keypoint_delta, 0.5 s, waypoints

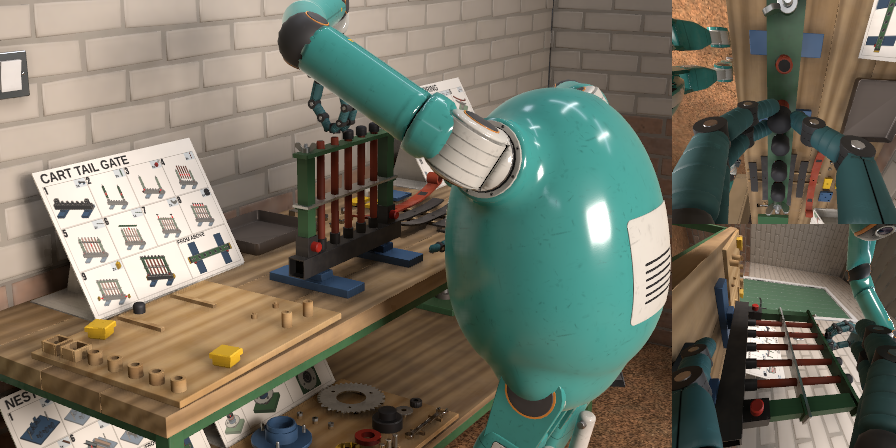R 232 560 1999, -75 -21 -62, 28 -96 -2, 126, tips 0 -75 146, 12 74 147, -12 74 147. L -8 348 1932, 2 100 0, -81 2 58, 11, tips 0 13 145, 12 -12 146, -12 -18 146. Base. Camera 1523, 0 28 96, 100 1 0

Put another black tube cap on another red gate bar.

R500499500501504502499503499t500500500i500500500m500500500 L496507500515499495498499507t500484493i500511496m500518493 B499501500
